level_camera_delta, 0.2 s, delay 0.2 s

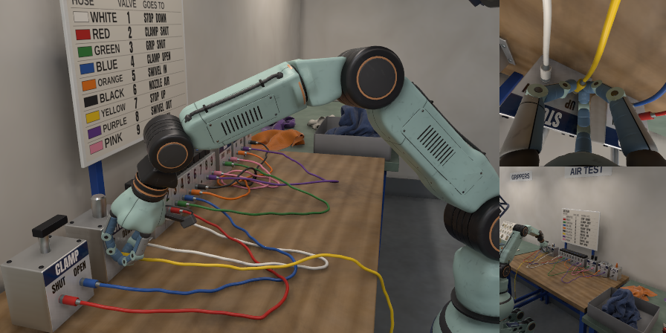R -243 408 751, -43 89 16, -34 0 -94, 5, tips 0 -18 145, 7 4 146, -2 4 145. Base. Camera 461, 0 30 95, 100 1 0

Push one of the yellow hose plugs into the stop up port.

R496501501500500500528t500527483i465480467m529480468 B501500500
